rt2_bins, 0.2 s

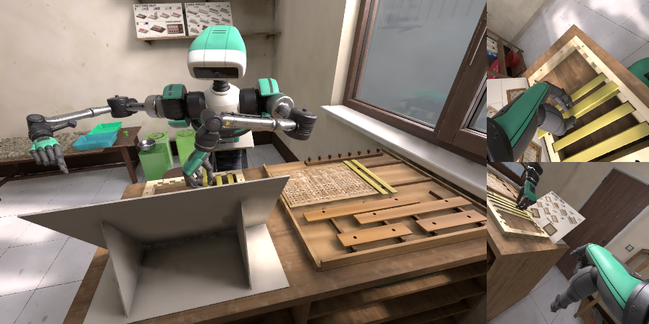R 413 -556 111, 38 30 -88, 69 54 48, 72, tips 15 -12 123, 15 105 124, 6 44 74, -10 40 66, -21 39 60. L 507 -75 68, -2 28 -96, -9 96 28, 15, tips 15 -31 124, 24 -61 125, 6 -61 125, -10 -43 56, -22 -42 51. Base. Camera 1102 19 476, -87 5 -49, 9 100 -4

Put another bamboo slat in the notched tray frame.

0 128 128 128 128 128 128 65 128 128 128 128 128 128 128 128 128 128 128 128 128 128 128 130 94 127 132 128 129 254 128 128 128 128 128 128 128 128 128 128 128 128 128 128 128 128 128 128
